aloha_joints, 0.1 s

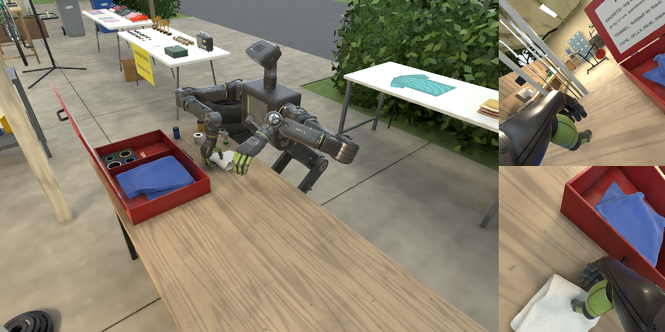R joints 91 17 -91 111 82 -89 92, 353 18 34, -46 -2 -89, 88 3 -46, 35, tips 15 22 125, 21 72 125, 4 72 126, -13 73 122, -27 74 109. L joints 96 85 -72 136 58 -78 62, 431 335 205, 33 5 -94, -93 -17 -34, 24, tips 15 -27 125, 21 -66 125, 4 -66 125, -12 -67 122, -28 -68 110. Torso joints 298. Base. Camera 959 1114 890, -48 -66 -58, -81 59 0
[1.684, 1.487, -1.262, 2.374, 1.020, -1.362, 1.076, 0.25, 0.015, -0.027, 0.125, 0.021, -0.066, 0.125, 0.004, -0.066, 0.125, -0.012, -0.067, 0.122, -0.028, -0.068, 0.110, 1.595, 0.295, -1.593, 1.929, 1.423, -1.552, 1.603, 0.36, 0.015, 0.022, 0.125, 0.021, 0.072, 0.125, 0.004, 0.072, 0.126, -0.013, 0.073, 0.122, -0.027, 0.074, 0.109, 0.298, 0.000, 0.000, 0.000]

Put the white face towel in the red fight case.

[1.684, 1.490, -1.261, 2.373, 1.022, -1.361, 1.073, 0.25, 0.015, -0.027, 0.125, 0.021, -0.067, 0.125, 0.004, -0.066, 0.125, -0.012, -0.067, 0.122, -0.028, -0.069, 0.110, 1.588, 0.296, -1.598, 1.934, 1.413, -1.547, 1.607, 0.36, 0.015, 0.022, 0.125, 0.021, 0.072, 0.126, 0.004, 0.072, 0.126, -0.013, 0.073, 0.122, -0.027, 0.075, 0.109, 0.298, 0.000, 0.000, 0.000]
